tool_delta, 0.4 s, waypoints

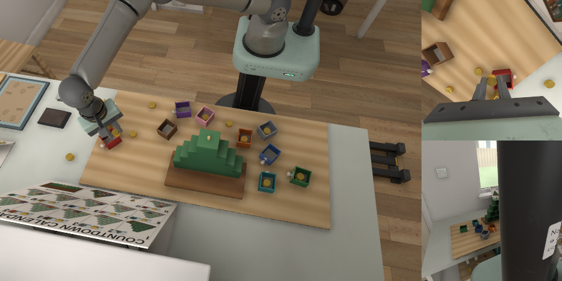R -298 738 407, 9 99 6, -79 11 -60, 23. Base. Camera 819, 2 89 46, 100 -2 0

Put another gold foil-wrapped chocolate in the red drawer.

R480517508501498493495 B500500500
